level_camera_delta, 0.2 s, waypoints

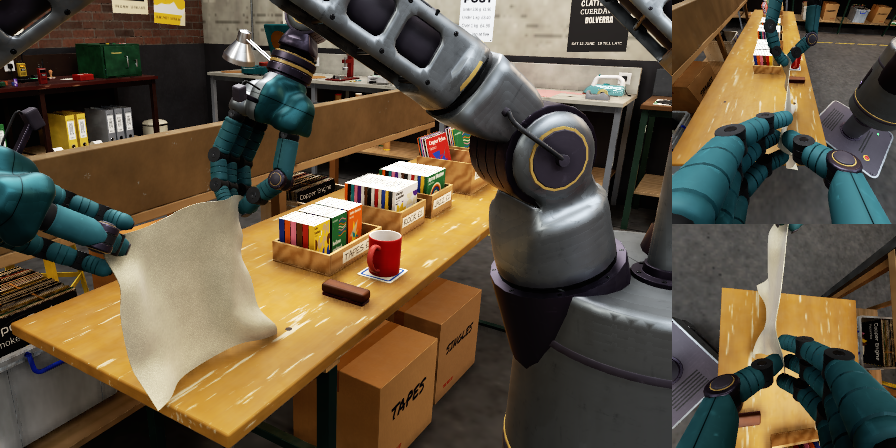R -170 308 1019, -36 91 -21, -82 -20 53, 0, tips 0 -15 232, 37 2 234, 0 10 236, -37 -1 232. L -329 308 788, 48 58 66, 82 -4 -56, 0, tips 0 11 231, 37 2 232, 0 -16 238, -37 -3 232. Camera 580, 0 33 94, 100 -1 0

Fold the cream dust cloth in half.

R472520521501500503501t500513494i500496498m500488495r500500500 L471518519499498499500t500490495i500500500m500515494r500501500
